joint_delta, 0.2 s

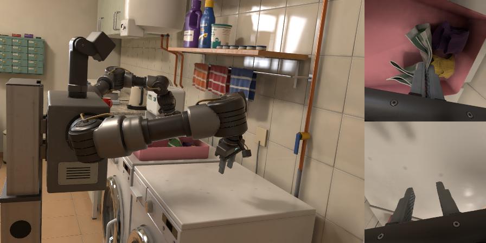R joints 107 26 -97 92 -65 17 46, 590 -97 974, 12 39 -91, -88 -38 -28, 39. L joints 124 56 -127 87 -64 8 32, 604 505 955, 36 1 -93, 93 2 36, 4. Torso joints 637. Base. Camera -50 -1242 1375, 36 92 -18, 93 -35 8

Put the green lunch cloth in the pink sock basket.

L483473494461484535488502 B500500500
